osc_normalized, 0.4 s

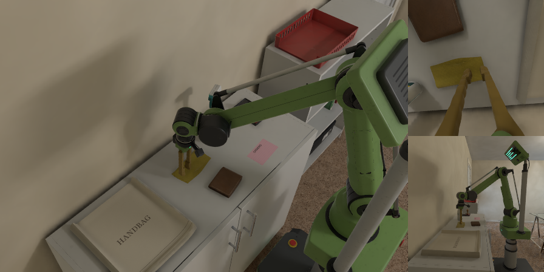R 618 333 50, 1 0 -100, -12 99 0, 22. Camera -21 1006 1258, 43 -52 -74, -75 -66 4

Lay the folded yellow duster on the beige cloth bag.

[-0.052, 0.017, -0.176, -0.012, 0.004, 0.000, 0.78]
